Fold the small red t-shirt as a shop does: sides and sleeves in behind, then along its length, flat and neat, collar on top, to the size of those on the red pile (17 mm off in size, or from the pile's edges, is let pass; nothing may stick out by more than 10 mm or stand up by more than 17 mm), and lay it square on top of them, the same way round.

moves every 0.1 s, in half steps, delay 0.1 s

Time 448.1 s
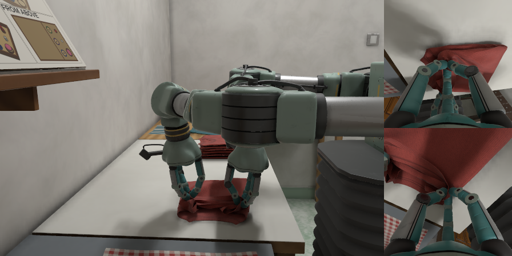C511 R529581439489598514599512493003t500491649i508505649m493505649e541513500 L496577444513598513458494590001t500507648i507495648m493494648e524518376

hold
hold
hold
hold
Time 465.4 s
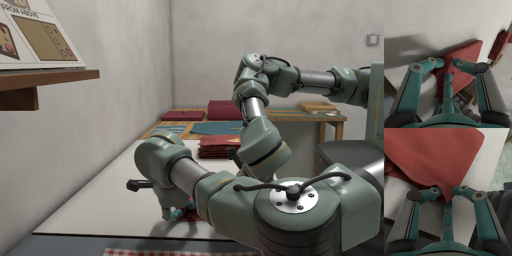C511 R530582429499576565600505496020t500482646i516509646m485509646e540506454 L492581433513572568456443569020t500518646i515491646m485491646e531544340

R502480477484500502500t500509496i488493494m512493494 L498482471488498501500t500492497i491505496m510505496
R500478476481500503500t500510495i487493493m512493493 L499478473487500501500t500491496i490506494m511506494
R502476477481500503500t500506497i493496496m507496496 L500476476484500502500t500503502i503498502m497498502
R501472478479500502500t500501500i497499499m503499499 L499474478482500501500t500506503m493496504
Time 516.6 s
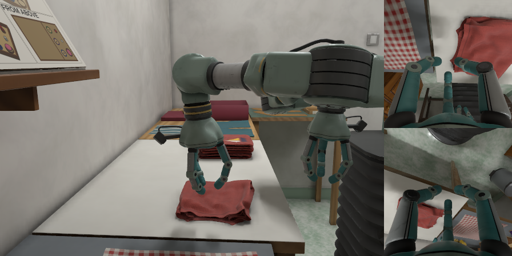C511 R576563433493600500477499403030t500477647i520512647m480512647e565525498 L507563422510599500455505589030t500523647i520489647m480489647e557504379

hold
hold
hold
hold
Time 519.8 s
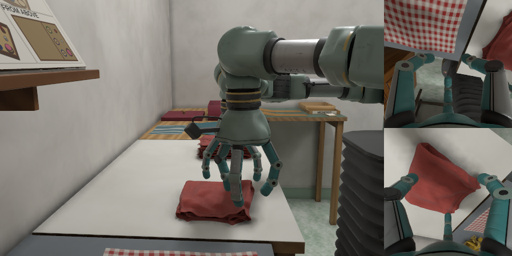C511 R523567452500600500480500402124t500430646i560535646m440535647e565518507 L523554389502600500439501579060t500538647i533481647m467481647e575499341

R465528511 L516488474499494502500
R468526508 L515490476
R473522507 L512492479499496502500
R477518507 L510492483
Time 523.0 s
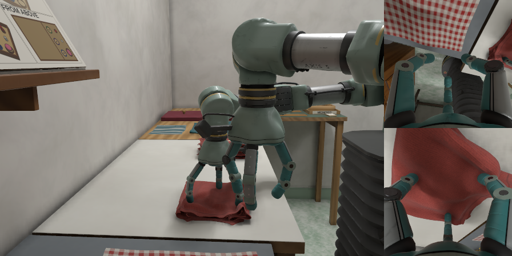C511 R514583453500600500480500402124t500430646i560535646m439535647e565527503 L525552382500600500435500576060t500538647i533481647m467481647e579499337

hold
R503502503
hold
R504502502
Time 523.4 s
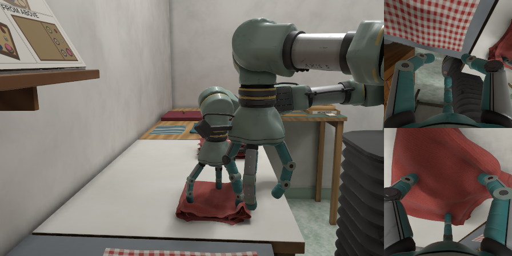C511 R514584454500600500481500402124t500430646i560535646m439535647e565527503 L525552382500600500435500576060t500538647i533481647m467481647e579499337

hold
hold
R502500501
R502502501
hold
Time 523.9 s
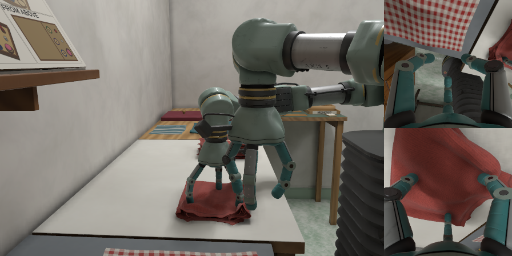C511 R514584453500600500481500402124t500430646i561535646m439535646e565527503 L525552382500600500435500576060t500538647i533481647m467481647e579499337

R504502502
hold
R504502502t500501500i500500501
R503502503
R503504503
R504496502
hold
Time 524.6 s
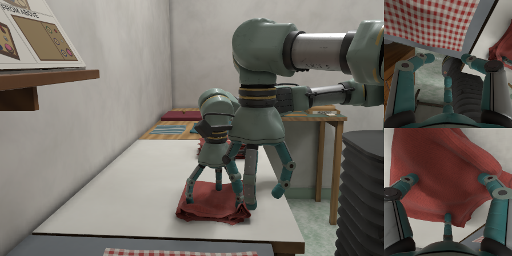C511 R514585454500600500481500402124t500430646i561535647m439535646e565528503 L525552382500600500435500576060t500538647i533481647m467481647e579499337

Rt500500501
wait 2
Rm501501501
hold
R503500503503496499500
R503500503503490499500i500500499m501500500
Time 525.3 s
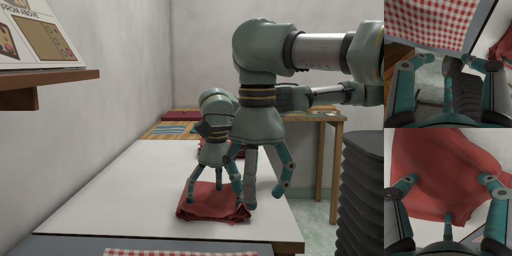C511 R514584454500600500481500402124t500430647i561535647m439535647e565527503 L525552382500600500436500576060t500538647i533481647m467481647e579499337

R505500504501486498500t500501500i499499500m502499500
R505500504500484500500t500505500i494496501m506496501
R506500505500482500500t500508501i491494502m509495502
R506500505500480500500t500505500i493496501m507496501
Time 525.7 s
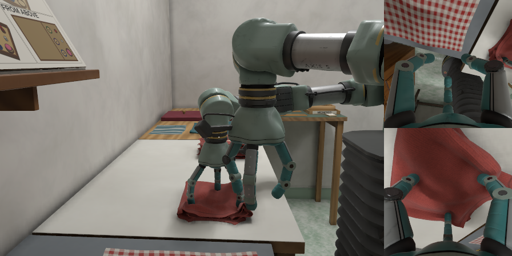C511 R514584454500600501487501401119t500433647i559534647m441534647e565527502 L525552382500600500435500576060t500538647i533481647m467481647e579499337

R508500506500476500500t500502500i497498500m503498500
R508502506500476500500i500499500m501500500
R508502506500474500500
R508500506500472500500m501501500
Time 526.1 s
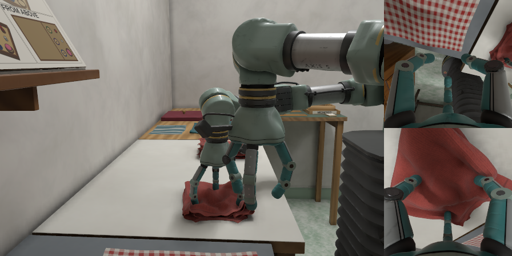C511 R515584454500600501500501400112t500436647i555533647m444531648e565527504 L525552382500600500435500576060t500538647i533481647m467481647e579499337

R511500505500470500500i501499499m501501499
R511500505500470500500
R512500508500468500500
R512500508500468500500t500501499m501500500
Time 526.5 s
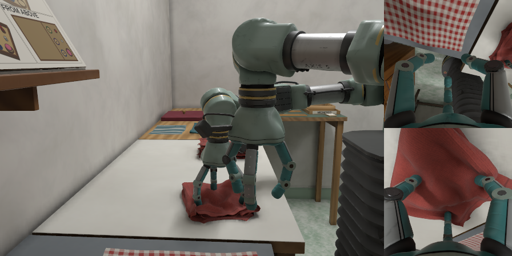C511 R516584455500600501513501401113t500436647i555533647m444532647e565526505 L525552382500600500435500576060t500538647i533481647m467481647e579499337

R512500508500466500500i500499500
R512500508501466498500
R513500506501464498500
R513498506500464500500
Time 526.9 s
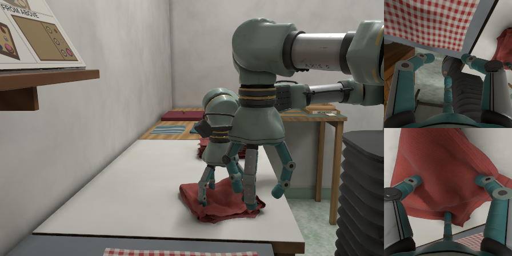C511 R517584456500600501532501405113t500436646i555533646m443532647e565526507 L525552382500600500435500576060t500538647i533481647m467481647e579499337

R513498506500462500500
R514498508500462500500
R514500508500462500500
R515500507500462500500
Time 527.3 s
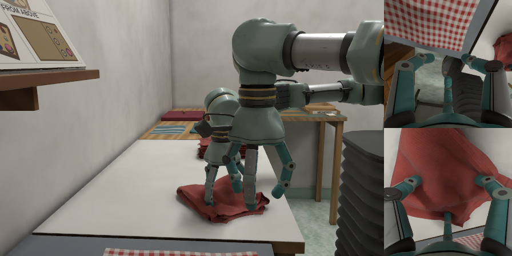C511 R519584456500600501548501412113t500436646i555532646m443532647e565525509 L525552382500600500435500576060t500538647i533481647m467481647e579499337

R515500507500462500500
R516500507500462500500
R516500507500462500500
R516500507500462500500
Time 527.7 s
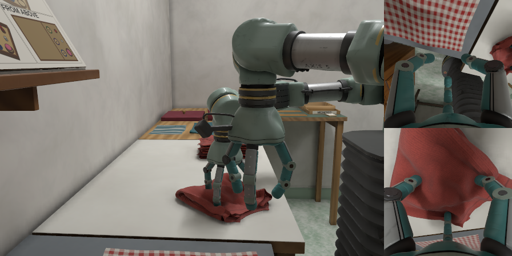C511 R520584457500600501564501423113t500436646i555532646m443532647e565524511 L525552382500600500435500576060t500538647i533481647m467481647e579499337

R516498507501462498500
R516498507501464498500
R517498506500464500500
R517500506500464500500
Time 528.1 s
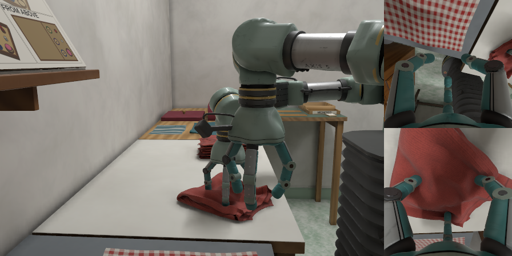C511 R523584458500600501578500437113t500436646i555532646m443532647e566523513 L525552382500600500435500576060t500538647i533481647m467481647e579499337

R517500506500466500500
R519500506500466500500
R519498506500468500500
R519498506500468500500
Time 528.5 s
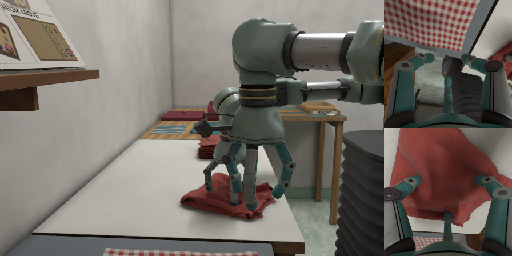C511 R525584458500600501589500454113t500436646i555532646m443532647e566522516 L525552382500600500435500576060t500538647i533481647m467481647e579499337

R517498506500470500500
R517500506500470500500
R515500507500472500500
R515500505500474500500
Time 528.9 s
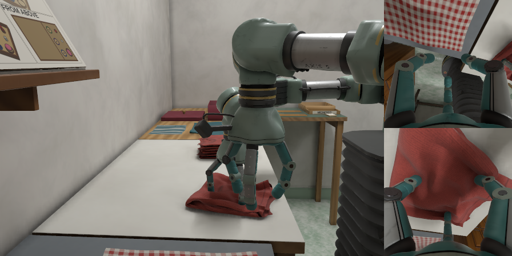C511 R527584459500600501594500467113t500436646i555532646m443532647e566522518 L525552382500600500435500576060t500538647i533481647m467481647e579499337

R515498507500476500500
R515498505500478500500
R514498504500480500500
R514500504500482500500
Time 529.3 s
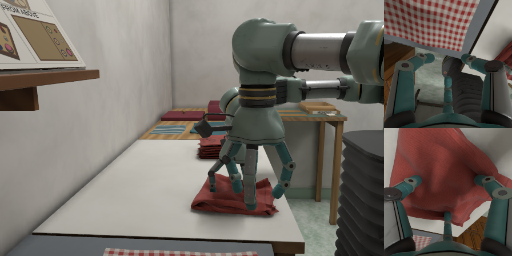C511 R529584460500600501598500479112t500436646i555532646m443532647e566521519 L525552382500600500435500576060t500538647i533481647m467481647e579499337

R512500503500482500500
R511498505500484500500
R507498503
hold
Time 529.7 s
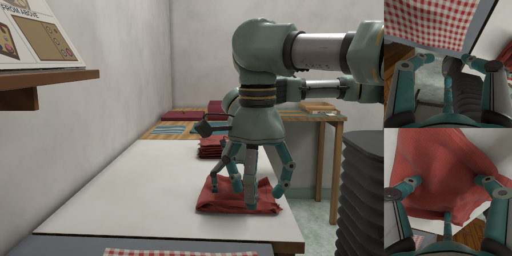C511 R530584460500600500599500489112t500436646i555532646m443532647e566520520 L525552382500600500435500576060t500538647i533481647m467481647e579499337

hold
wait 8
R506500501e501512498 Le496500505
R511500500498498499500
R515500500
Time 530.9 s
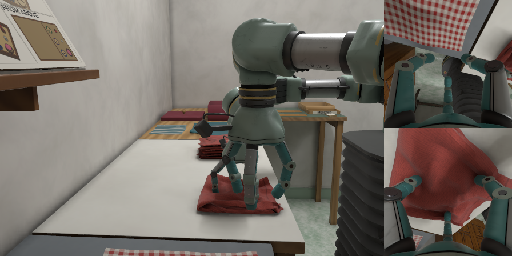C511 R531584460500600501599500490112t500436646i555532646m443532647e566521521 L525552382500600500435500576060t500538647i533481647m467481647e579499337

R517500501
R522500501
R524500500
R527500499
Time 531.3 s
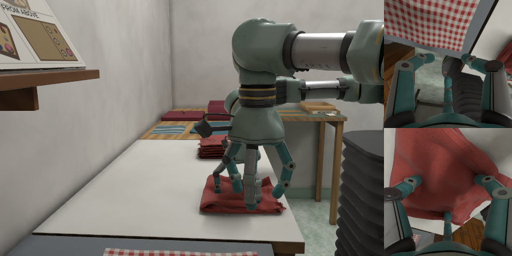C511 R532584460500600500600500491112t500436646i556531646m444532647e567522522 L525552382500600500435500576060t500538647i533481647m467481647e579498337

R529500500
R530500500500498500500
R530500500
R532500501
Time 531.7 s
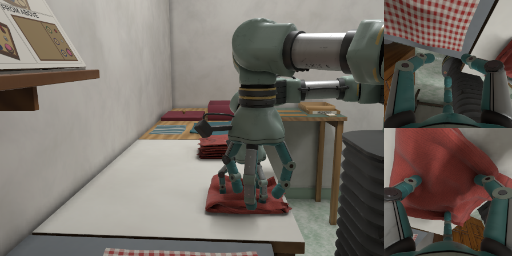C511 R536584459500600500600500491112t500436646i556531646m444532647e567522523 L525552382500600500435500576060t500538647i533481647m467481647e579498337

R532500501
R533498499
R531498499
R531500499
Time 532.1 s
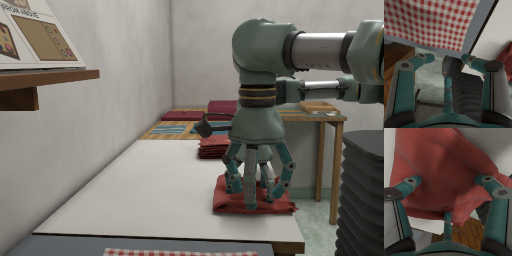C511 R540584459500600500600500492112t500436646i556531646m444532647e567522524 L525552382500600500435500576060t500538647i533481647m467481647e579498337

R529500500500498500500
R529500500
R526498501
R526500501
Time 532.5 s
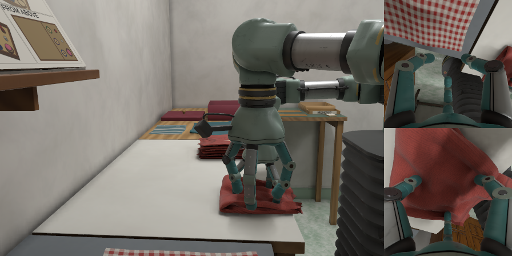C511 R545584459500600500600500492112t500436646i556531646m444532647e567522525 L525552382500600500435500576060t500538647i533481647m467481647e579498337

R524500500
R522500501
R518498499
hold
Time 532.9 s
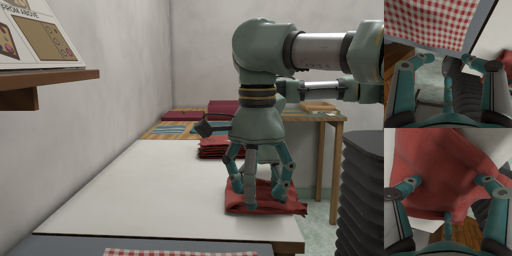C511 R548584459500600500600500493112t500436646i556531646m444532647e568523526 L525552382500600500435500576060t500538647i533481647m467481647e579498337

hold
hold
R504500502
hold
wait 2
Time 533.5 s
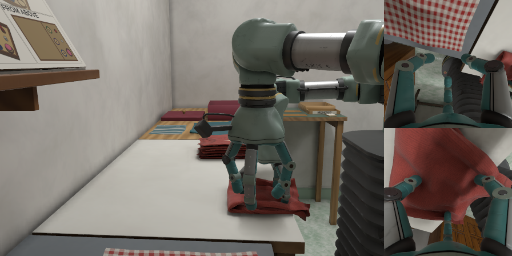C511 R549584458500600500600500493112t500436646i556531646m444532647e568523526 L525552382500600500435500576060t500538647i533481647m467481647e579498337

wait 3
R502490501
R502480501
R502466501
R503456503
R501448507
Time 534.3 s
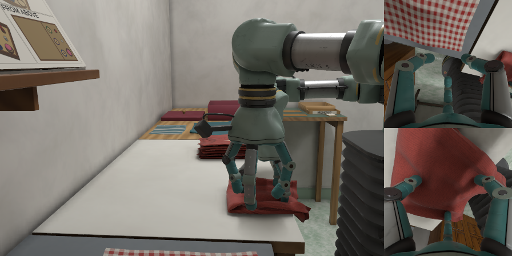C511 R549582458500600500600500493112t500436646i556532646m444532647e568522526 L525553382500600500435500576060t500538647i533481647m467481647e579498337

R501444512t500494500i505503500m495503500
R499442517
R502444521i504503500
R499448526t500498500
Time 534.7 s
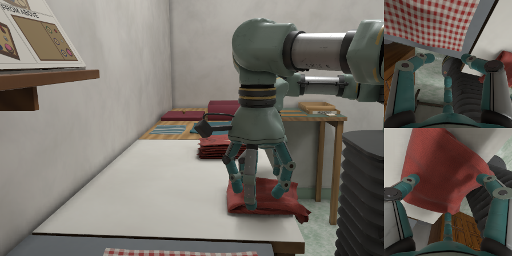C511 R549574460500600500600500493121t500431646i560534647m440534647e568516527 L525552382500600500435500576060t500538647i533481647m467481647e579498337

R499452532
R498456539
R498458545
R497460551
